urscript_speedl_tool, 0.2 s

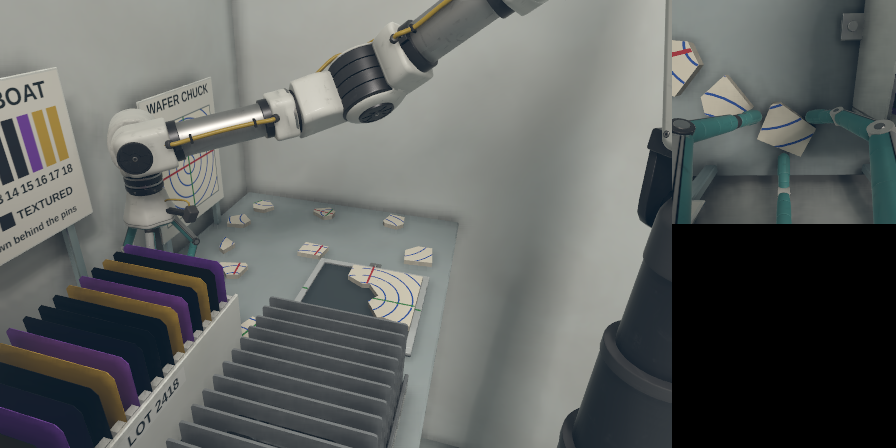R -309 520 720, 0 100 0, -74 1 -67, 59, tips 0 -36 199, 31 18 199, -31 18 200. Base. Camera 1337, 1 47 88, 100 -1 0

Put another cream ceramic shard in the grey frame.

speedl(in_tool([0.000, 0.000, 0.005, 0.00, 0.00, 0.00]), a=5)
rq_move(169)
set_thumb([0.000, 0.000, 0.000])
set_index([0.000, 0.000, 0.000])
set_middle([0.000, 0.000, 0.000])
set_base([0.000, 0.000, 0.00])
